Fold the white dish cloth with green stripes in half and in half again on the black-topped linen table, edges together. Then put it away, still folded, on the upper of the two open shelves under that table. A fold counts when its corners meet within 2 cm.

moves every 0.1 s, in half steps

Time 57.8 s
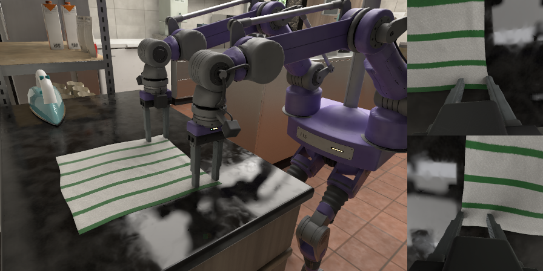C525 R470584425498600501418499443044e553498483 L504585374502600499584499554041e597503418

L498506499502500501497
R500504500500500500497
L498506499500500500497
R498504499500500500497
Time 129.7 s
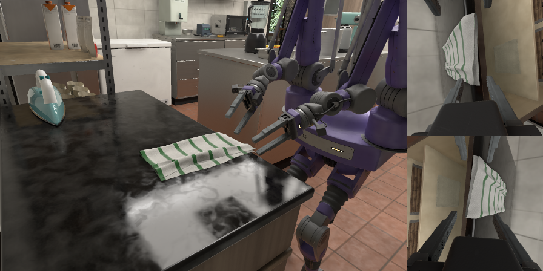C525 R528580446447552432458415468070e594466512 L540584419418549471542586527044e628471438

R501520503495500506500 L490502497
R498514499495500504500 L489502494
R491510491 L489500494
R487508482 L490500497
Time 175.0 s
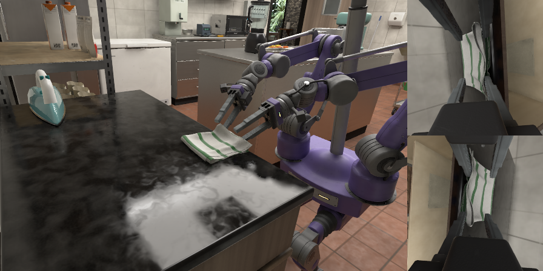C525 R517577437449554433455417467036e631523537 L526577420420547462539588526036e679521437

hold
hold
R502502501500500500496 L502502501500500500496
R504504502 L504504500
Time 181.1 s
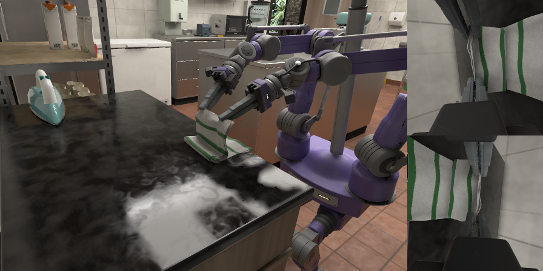C525 R504562428449554433456417466008e618518528 L513562411420547462539588526002e668518439

R521520516 L522520518
R521520516 L520522517501500498500
R519520515 L519522515
R519522512 L519522512
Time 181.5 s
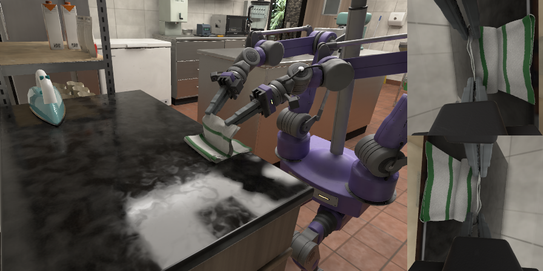C525 R509566431449554433456417467008e623519532 L518566414420547463540588526002e672519439

R517522511501500498500 L517522511
R513518509 L515520510
R510516507 L511516508
R506510505 L507508504
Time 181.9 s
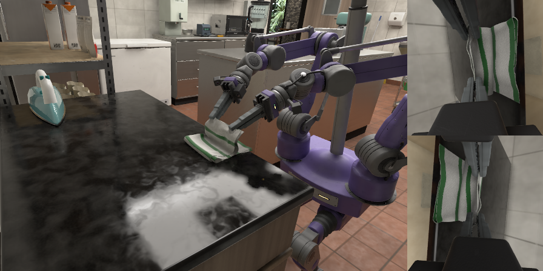C525 R512570433449555433455417466008e625520533 L521570416420547462540588526002e675520438

hold
hold
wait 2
R495490497 L495490497
R489478492 L489478494
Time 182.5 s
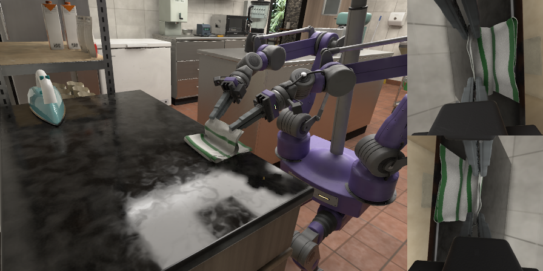C525 R511569433450555433455417466008e625520533 L521569416420547463540588526002e675520438

R483472489 L485472490
R481470488 L481470488
R479468484 L479470484
R477466483 L475468483
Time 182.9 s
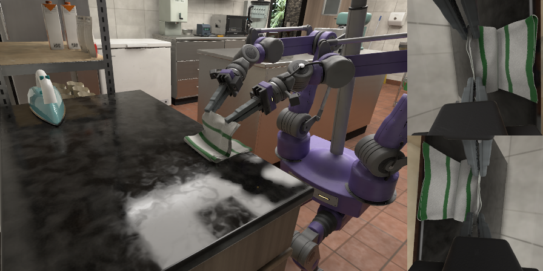C525 R507563430450555433455418466008e621519531 L517563413420548463540588526002e671519439

R472466481 L473468479499500502500
R470468480 L471468478
R467470476 L469470477
R466472475 L467470476
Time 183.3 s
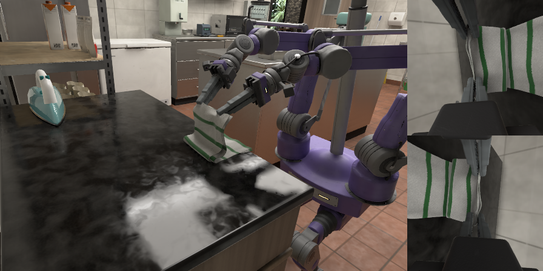C525 R501556426450555433455418466008e615518526 L510556409420547463540588526002e665518439

R464476474 L462472473
R464478474 L459474474
R466482475 L464480474
R470488475 L468488474
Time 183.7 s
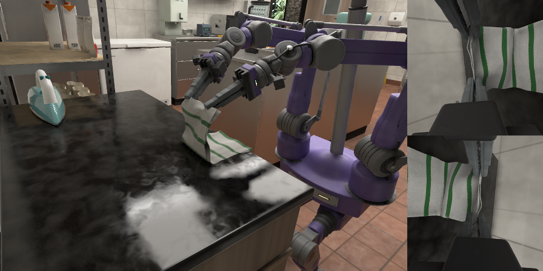C525 R493551420450555433455418466008e607517520 L502551403420547462540588526002e656518439

R474502477 L471502478
R476514481499500502500 L473512482
R479520484 L479520484
R486518488 L486520488
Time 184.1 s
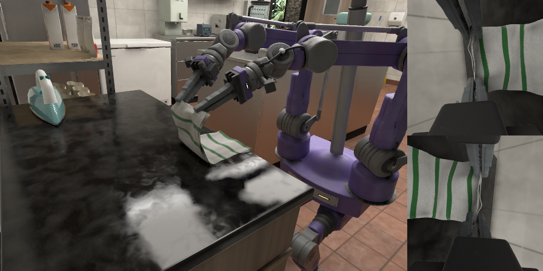C525 R487553416449555433455417466008e601518517 L496553399420547462540588526002e650518439

R498512499 L499514497
R512504511 L513506509
R525500517 L522502518
R527502518 L526502520
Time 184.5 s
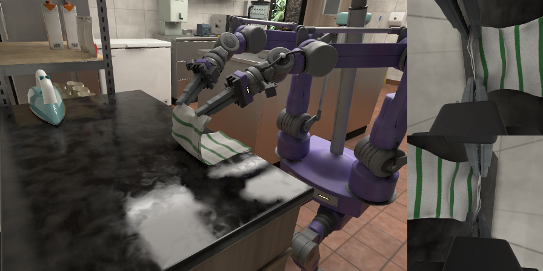C525 R489555417449554433455417466008e603517518 L498555400420547462540588526002e652518439

R527504518 L529504522
R528506519 L532508521
R530510520 L532512521
R532516521 L532516521
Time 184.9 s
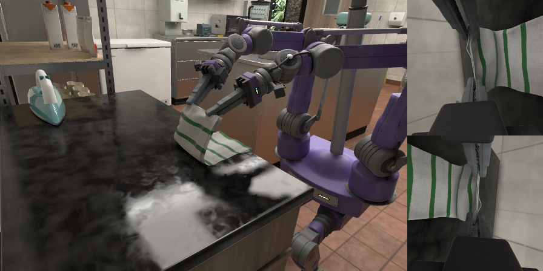C525 R496556421449554433455417466008e610517523 L505556405420547462540588526002e659518439

R530520520 L529520522501500498500
R530524520 L528524524
R527528521 L528526524
R526528520 L526528523
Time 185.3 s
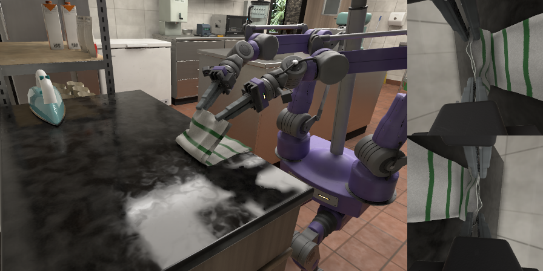C525 R502561426449554433455417466008e616518527 L511561410420547462540588526002e666518439

R524528519 L527528518
R524526519 L524526515
R523526517 L520524513
R519524515 L518522514
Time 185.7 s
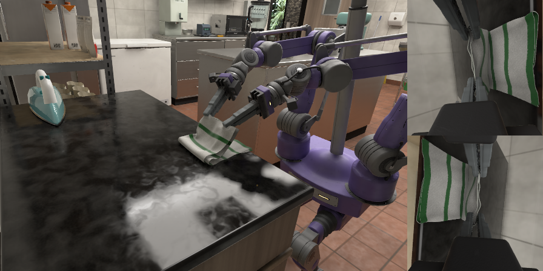C525 R507567430449554433455417466008e621519531 L517567413420547462540588526002e671519439

R517522511 L514520512
R515518510 L513516509
R509512505 L509510505
R502504501
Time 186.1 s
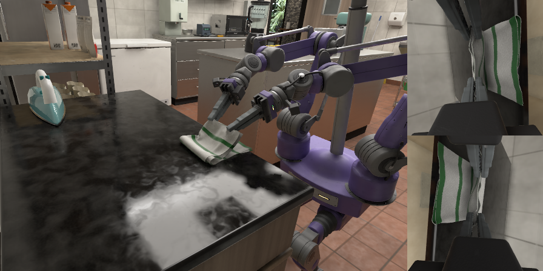C525 R511571432449554433455417466008e624520533 L519571415420547462540588526002e673519439

hold
hold
hold
hold
